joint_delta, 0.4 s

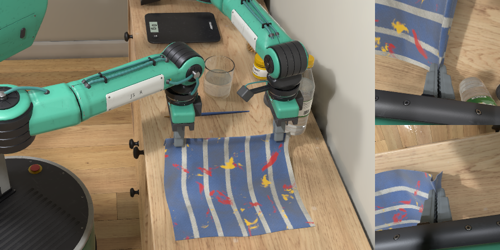R joints 86 0 -89 74 85 -90 28, 597 121 875, 0 0 -100, -72 69 0, 2. L joints 84 33 -85 64 81 -89 77, 758 290 874, 5 5 -100, -72 69 0, 2. Torso joints 559. Camera 1205 -696 1788, -44 62 -65, 79 62 5

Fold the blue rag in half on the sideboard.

R523500522503517472502499 L524499513499506468497498 T509
